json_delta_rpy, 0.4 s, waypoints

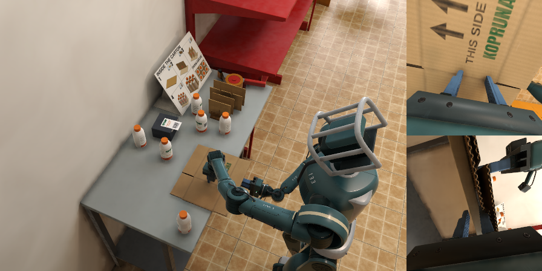R 433 -106 847, 100 -3 0, 0 0 100, 23. L 528 -28 887, 0 0 -100, -100 4 0, 50. Base. Camera 194 862 2432, 25 -57 -78, -92 -39 -1

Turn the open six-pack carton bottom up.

{"right": {"position": {"x": -1.2, "y": 0.0, "z": 6.2}, "rotation": {"roll": 0.1, "pitch": -0.2, "yaw": 0.0}, "grip": 0.22}, "left": {"position": {"x": 0.7, "y": 0.4, "z": -3.2}, "rotation": {"roll": 0.0, "pitch": -0.4, "yaw": 0.0}}, "base": {"forward": 0.2, "left": 0.0, "turn_left": 0.0}}
